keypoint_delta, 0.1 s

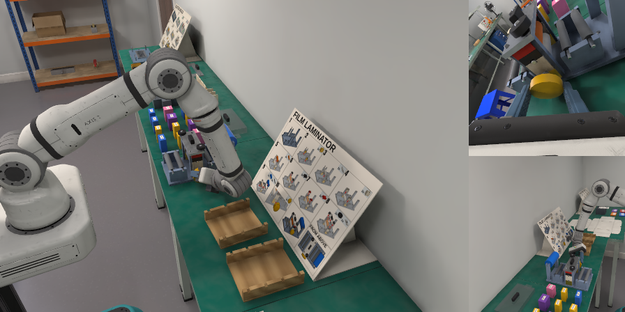R -127 747 1028, -53 43 73, 81 50 29, 52. Base. Camera 789, -1 55 84, 100 3 0

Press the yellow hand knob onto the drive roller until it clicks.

R499501505507505503491495497
